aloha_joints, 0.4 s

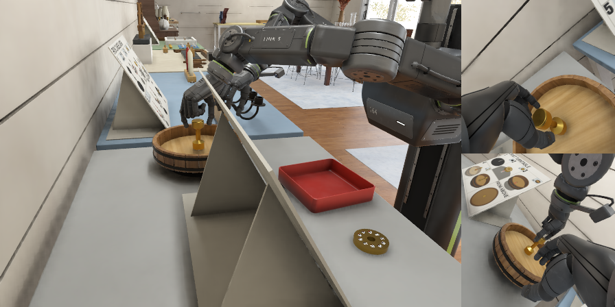R joints -47 138 44 116 59 -18 63, 549 -90 108, 27 21 -94, 74 58 34, 44, tips 13 11 105, 18 67 106, 4 67 105, -11 68 102, -23 70 92. L joints 110 6 -108 64 80 -70 69, 657 -6 110, 0 0 -100, -99 -13 0, 29, tips 13 -11 104, 12 -68 106, 5 -36 62, -9 -34 55, -18 -33 50. Torso joints 538. Base. Camera 758 753 366, -22 -89 -41, -97 23 1
[1.925, 0.104, -1.879, 1.114, 1.405, -1.216, 1.199, 0.36, 0.013, -0.011, 0.104, 0.012, -0.068, 0.106, 0.005, -0.036, 0.062, -0.009, -0.034, 0.055, -0.018, -0.033, 0.050, -0.813, 2.407, 0.772, 2.020, 1.031, -0.320, 1.103, 0.54, 0.013, 0.011, 0.105, 0.018, 0.067, 0.106, 0.004, 0.067, 0.105, -0.011, 0.068, 0.102, -0.023, 0.070, 0.092, 0.538, 0.000, 0.000, 0.000]

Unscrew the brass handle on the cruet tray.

[1.837, 0.240, -1.731, 1.146, 1.535, -1.014, 0.531, 0.36, 0.013, -0.011, 0.104, 0.012, -0.068, 0.106, 0.005, -0.036, 0.062, -0.009, -0.034, 0.056, -0.018, -0.033, 0.049, -0.813, 2.407, 0.771, 2.020, 1.032, -0.319, 1.103, 0.54, 0.012, 0.011, 0.105, 0.018, 0.068, 0.105, 0.004, 0.068, 0.105, -0.010, 0.067, 0.102, -0.023, 0.070, 0.092, 0.538, 0.000, 0.000, 0.000]
